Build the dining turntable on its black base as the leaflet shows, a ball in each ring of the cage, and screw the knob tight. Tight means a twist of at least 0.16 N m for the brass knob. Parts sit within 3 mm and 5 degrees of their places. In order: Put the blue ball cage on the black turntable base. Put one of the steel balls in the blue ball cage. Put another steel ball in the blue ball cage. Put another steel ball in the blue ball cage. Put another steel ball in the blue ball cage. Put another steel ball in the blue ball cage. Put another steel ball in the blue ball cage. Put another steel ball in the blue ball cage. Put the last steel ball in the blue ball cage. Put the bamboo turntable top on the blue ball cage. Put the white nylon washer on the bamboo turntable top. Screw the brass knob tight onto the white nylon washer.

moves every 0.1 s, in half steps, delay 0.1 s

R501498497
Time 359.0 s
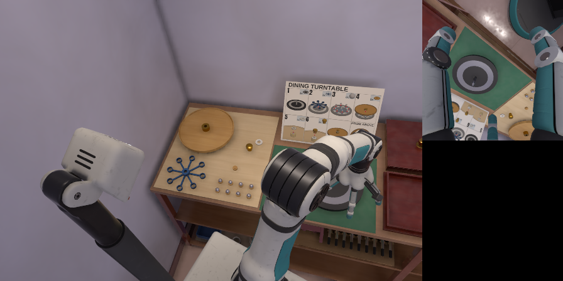C552 R575759383500600500416500554158t500410647i585472647m553573647r447573647l415472647e517636324

B501503500
B503512500
B507524500
B510535501
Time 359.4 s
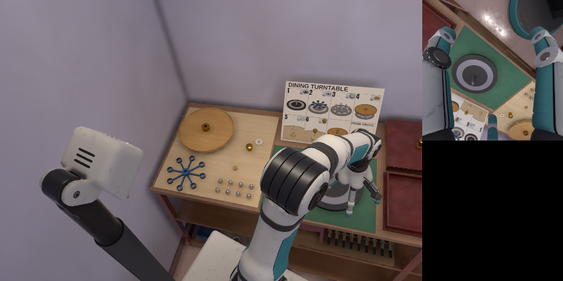C552 R573759385499600500416500554158t500410647i585472647m553573647r447573647l415472647e516636325

B513545501
B515552501
B517558500
B518561500
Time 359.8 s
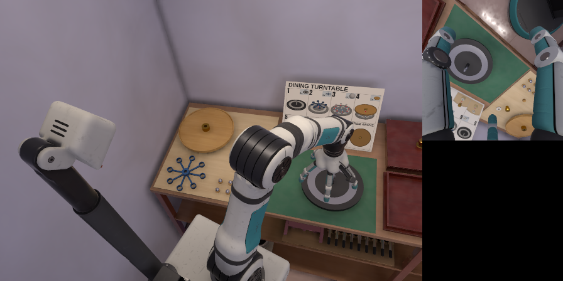C552 R556759404500600500416500554158t500410647i585472647m553573647r447573647l415472647e499636345

B518562501
B517560501
R498498497 B516557501
B514551501
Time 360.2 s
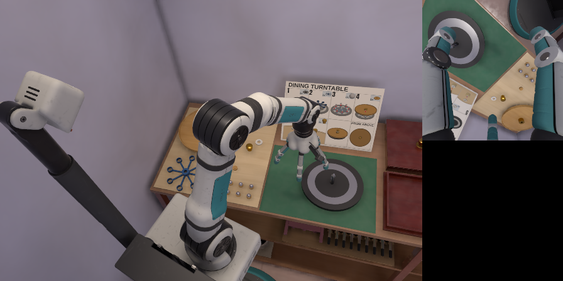C552 R539759423500600500416500554158t500410647i585472647m553573647r447573647l415472647e485636361

B512542501
B509532500
B506522500
hold
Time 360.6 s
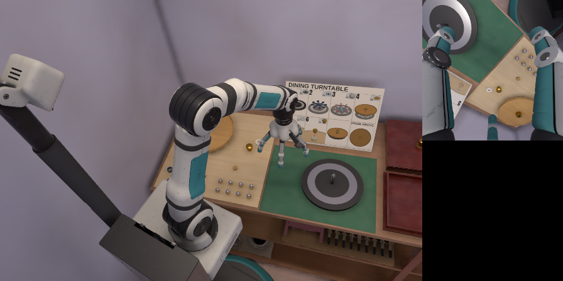C552 R527759437500600499415500553158t500410647i585472647m553573647r447573647l415472647e470636377

hold
hold
hold
hold
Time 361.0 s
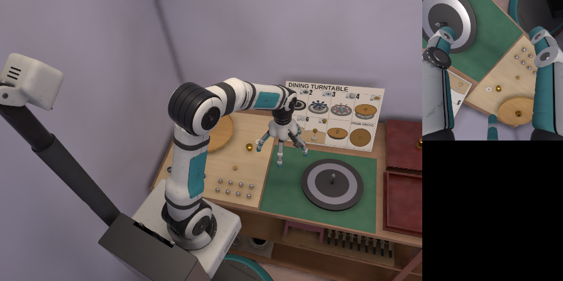C552 R527758436500600500415500553158t500410647i585472647m553573647r447573647l415472647e470636377

hold
hold
hold
R484506500t500501500i499500500m499499500r501499500l501500500
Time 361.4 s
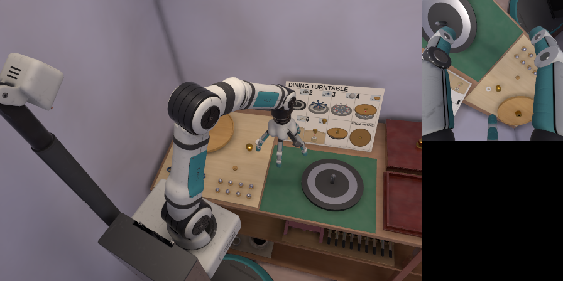C552 R527759437500600500415500553158t500410647i585472647m553573647r447573647l415472647e470636377

R464516505t500504500i496501500m497496500r503496500l504501500
R443526513t500508500i493502500m495494500r505494500l507502500
R429534517500504500500t500510500i491503500m494492500r506492500l509503500
R417540521500510500500t500510500i490504500m494492500r506492500l510504500
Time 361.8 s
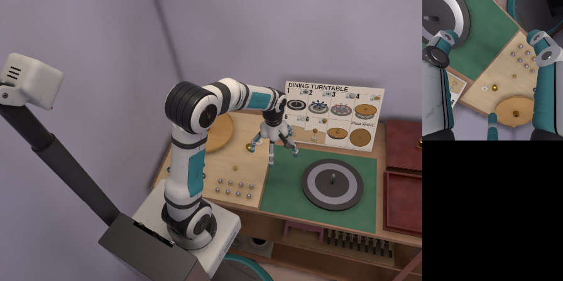C552 R517763439500600499416500554151t500416647i580474647m549567647r451567647l420474647e468636378

R413544522500514500500t500508500i490504500m494492500r506492500l510504500
R408546522501516502500t500506500i490503500m494492500r506492500l510503500
R405546524501518502500t500505500i490503500m494491500r506491500l510503500
R405544524503518501500t500506500i490503500m494491500r506491500l510503500
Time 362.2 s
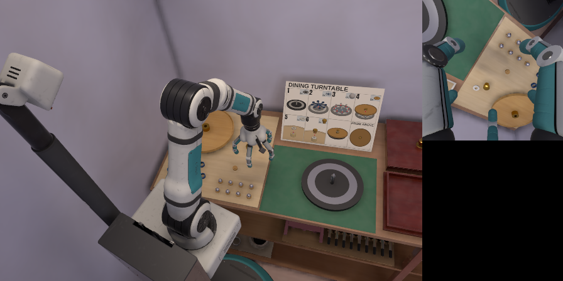C552 R498773445500600499422501563128t500427647i568478647m542558647r458558647l432478647e464637383

R407544523503518501500t500507500i490503500m494491500r506491500l510503500
R408544522501518502500t500508500i490503500m493491500r507491500l510503500
R409542524501518502500t500508500i489504500m493491500r507491500l511503500
R410542525501518502500t500508500i489504500m493491500r507491500l511504500
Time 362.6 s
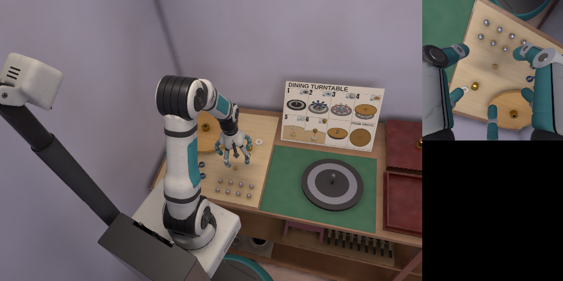C552 R478783451500600499432501573105t500435647i556482647m534547647r466547647l444482647e460639391

R410542525501518502500t500508500i489504500m493491500r507491500l511504500
R413544526501516502500t500508500i489503500m493490500r507490500l511504500
R415544525501516502500t500509500i489503500m493490500r507490500l511504500
R415548525501518502500t500510500i488504500m493491500r507491500l512504500
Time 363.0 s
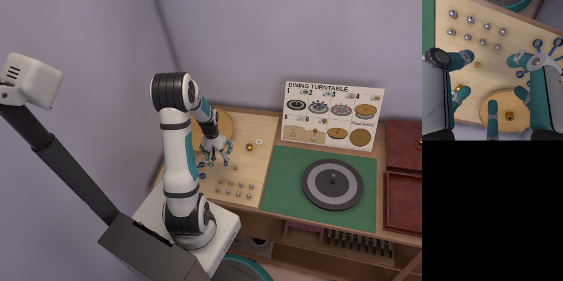C552 R458793457500600499442501581080t500445647i543486647m526536647r474536647l457486647e453644401

R412550524501518502500t500511500i494502500m497495500r503495500l506502500
R411550523503518501500t500511500i495502500m498496500r503496500l505501500
R412550520503518501500t500511499
R413548519501518502500t500504499i493502498m496494498r504494498l507502498
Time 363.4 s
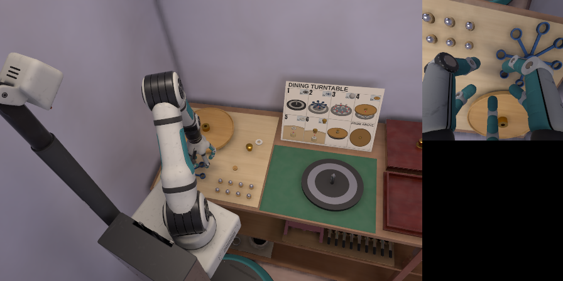C552 R436806463501600500455500589058t500460647i534489647m521529647r479529647l466489647e441654414

R416546520501518502500t500511496i483506493m489485493r511485493l518506493
R420548522501516502500t500502500i501500500m500501500r499501500l499500500
R427550522501514502500t500504499i497501499m498498499r501498499l502501499
R445546517t500498502i509497503m506508503r494508503l490497503
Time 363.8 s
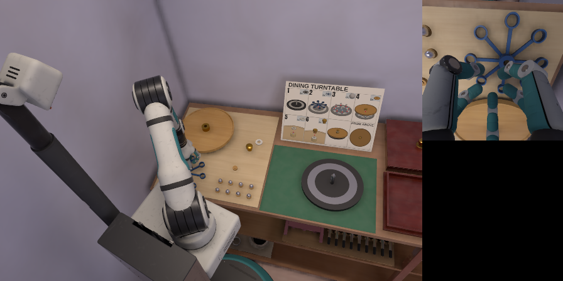C552 R420816467500600499466501594043t500466645i526492644m516522644r484522644l474491644e432661420

R465538507
R485520502
R496504500
hold
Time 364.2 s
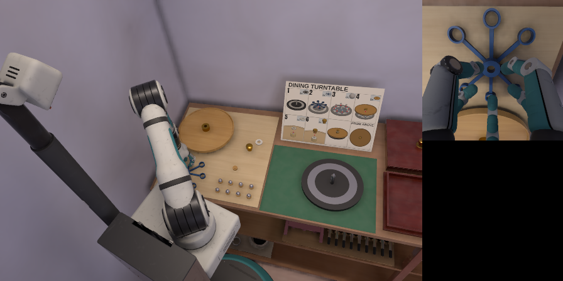C552 R414823469500600500468500595053t500465647i532490646m520527646r480527646l467489646e426669424

hold
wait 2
R501496495
hold
R501496497
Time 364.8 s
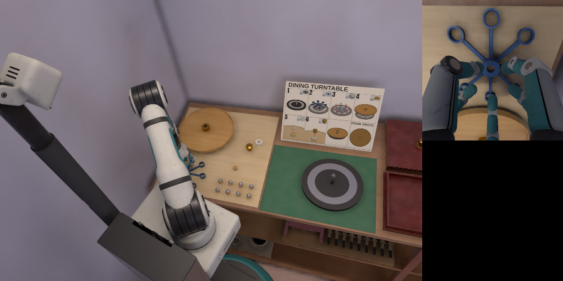C552 R414823469500600500467500595053t500465647i533490646m521528646r480528646l467489646e427669424

hold
hold
R501514495
R502530492
R501540490500502500500
